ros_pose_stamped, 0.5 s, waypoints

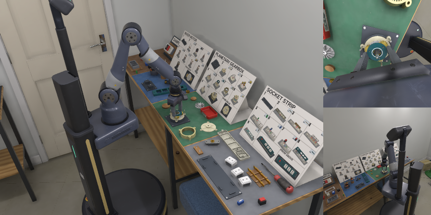R 350 -225 55, 0 1 -100, -98 -21 0, 56. Base. Camera -615 -1371 1088, 50 67 -55, 76 -64 -8
pose: {position: {x: 0.3502, y: -0.2251, z: 0.0554}, orientation: {x: -0.778, y: 0.628, z: 0.000, w: 0.003}}
gripper: {position: 0.0557}
base: {forward: 0.0000, left: 0.0000, turn_left: 0.000}

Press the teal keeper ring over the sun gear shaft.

pose: {position: {x: 0.3507, y: -0.2252, z: 0.0579}, orientation: {x: -0.778, y: 0.628, z: 0.001, w: 0.004}}
gripper: {position: 0.0459}
base: {forward: 0.0001, left: 0.0001, turn_left: 0.000}
